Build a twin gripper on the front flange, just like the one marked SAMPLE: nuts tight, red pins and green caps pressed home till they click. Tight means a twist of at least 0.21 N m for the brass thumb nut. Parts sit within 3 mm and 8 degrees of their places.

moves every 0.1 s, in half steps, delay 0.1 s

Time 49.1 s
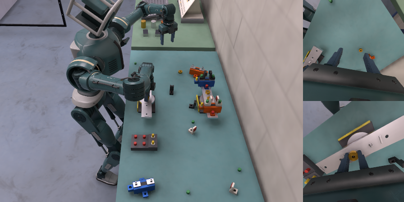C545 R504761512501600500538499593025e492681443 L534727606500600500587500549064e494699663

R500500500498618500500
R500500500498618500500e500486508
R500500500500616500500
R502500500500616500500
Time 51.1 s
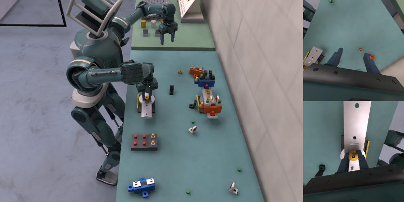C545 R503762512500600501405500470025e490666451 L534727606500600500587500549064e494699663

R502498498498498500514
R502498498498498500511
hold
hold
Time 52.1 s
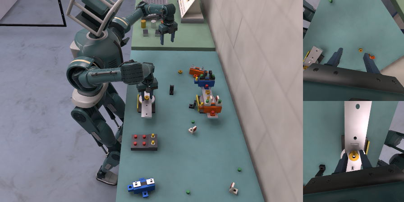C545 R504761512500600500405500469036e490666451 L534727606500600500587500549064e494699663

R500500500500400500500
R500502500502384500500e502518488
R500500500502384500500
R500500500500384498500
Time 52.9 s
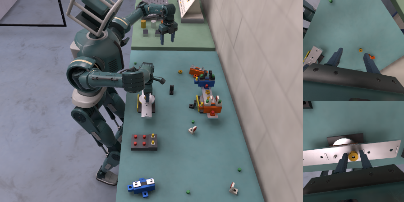C545 R504761512501600500535500406036e492674446 L534727606500600500587500549064e494699663

R500500500500384500500e502512494
R500500500502382500500
R500500500502382500500
R500500500500382500500e502512498
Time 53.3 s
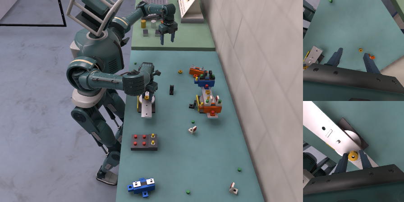C545 R504761512501600500591500458036e492676445 L534727606500600500587500549064e494699663

R500500500500384500500
R500500500500384500500e500506496
R500500500500384500500
R500500500500384500500
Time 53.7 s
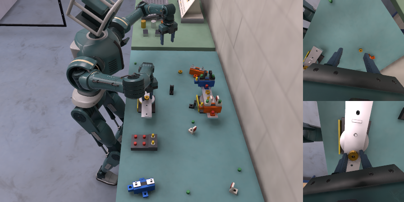C545 R504761512500600500589500545036e492678444 L534727606500600500587500549064e494699663

R500500500502382500500e500510496
R500502500500382500500
R500502500500382500500
R500500500500384500500e500508496
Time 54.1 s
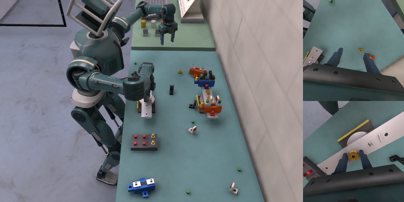C545 R504761512501600500520500598036e492681443 L534727606500600500587500549064e494699663

R500500500500384500500
R500500500500382500500
R500500500502390500500e500506500
R500500500500432500500
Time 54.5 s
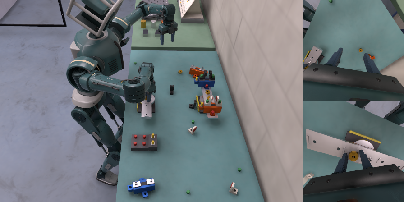C545 R504762512500600500437500577036e492683442 L534727606500600500587500549064e494699663

R500500500500478500500
hold
R500500500500500500500
R500500500500500500464
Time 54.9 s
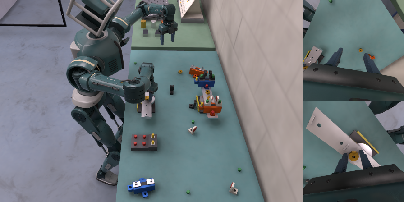C545 R504762512500600500416500555036e492683442 L534727606500600500587500549064e494699663

hold
hold
hold
hold
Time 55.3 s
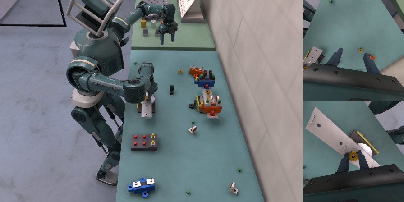C545 R504762512500600500416500555026e492683442 L534727606500600500587500549064e494699663

hold
R502500500500550500500
R502500500500600500500
R502500500498616500500e500488504
R502500500498618500500
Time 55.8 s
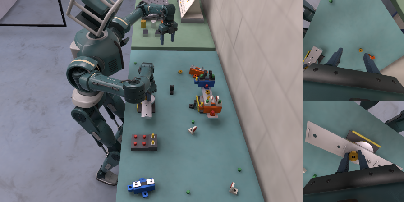C545 R504762512500600500442500581026e492683442 L534727606500600500587500549064e494699663

R500500500500618500500
R500498500500616500500e498488502
R500498500500618500500
R500498500500618500500
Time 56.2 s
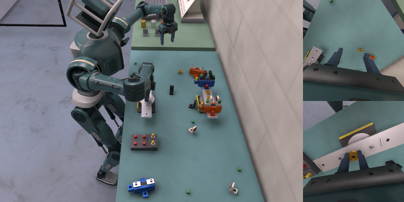C545 R504762512500600500527500596025e492681443 L534727606500600500587500549064e494699663

R500498500500618500500e500490508
R500498500500618500500
R500498502500618500500e498486504
R500498502500616500500
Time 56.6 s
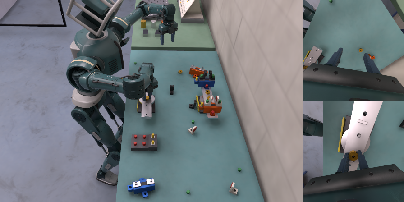C545 R504762512500600500593500538025e492679443 L534727606500600500587500549064e494699663

R502498502498618500500
R502498502498616500500e500482510
R502498502500618500500
R502498502500618500500
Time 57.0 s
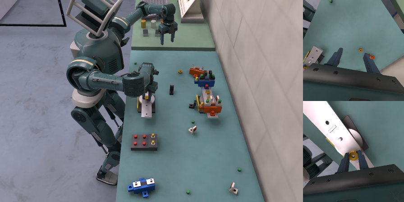C545 R503762512500600500588500452025e492676445 L534727606500600500587500549064e494699663

R504498500498618500500e498480508
R504498500498618500500
R504498500498618498500
R504498500498616498500
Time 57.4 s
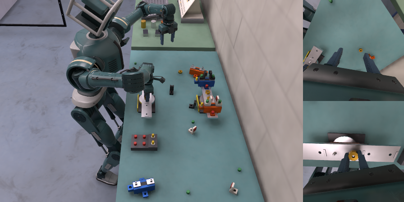C545 R503762512500600500516500401025e491673447 L534727606500600500587500549064e494699663

R504498500498618500500e498478512
R504498498498616500500
R504498498498618500500
R504498498498610500500
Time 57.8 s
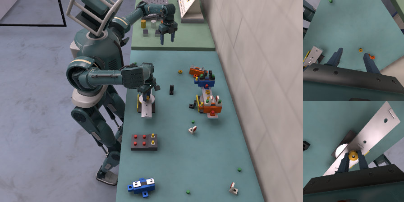C545 R503762512500600500434500425025e491669449 L534727606500600500587500549064e494699663

R504498498498568498500
hold
hold
R502498498500500500500
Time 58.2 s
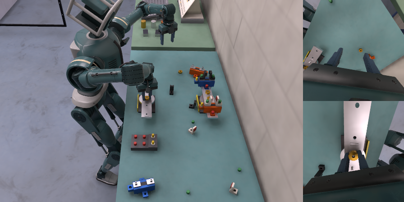C545 R503762513500600500405500469025e491667450 L534727606500600500587500549064e494699663

hold
R502498498500500500515
R502498498500498500511
R502498498
hold
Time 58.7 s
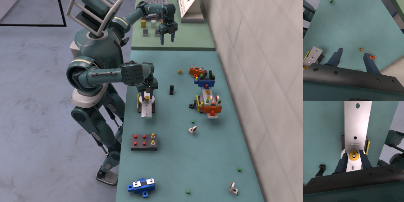C545 R504761512501600500405501469036e491667450 L534727606500600500587500549064e494699663

hold
hold
R500500500500450500500e500502500
R498500500500400500500
R498500500500386500500
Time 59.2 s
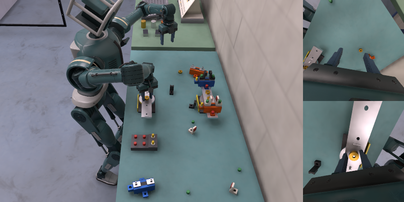C545 R504761512500600500423500437036e491668449 L534727606500600500587500549064e494699663

R500500500500382500500
R502500500500384500500
R500500500500382500500e502514492
R500500500500384498500
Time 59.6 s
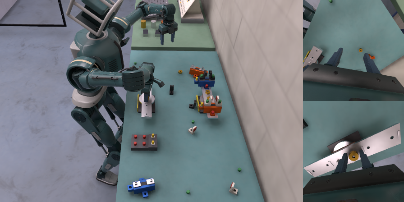C545 R504761512500600500490500401036e491672447 L534727606500600500587500549064e494699663

R500500500502382498500
R500500500500382500500e502512492
R500500500500384500500
R500500500500384500500
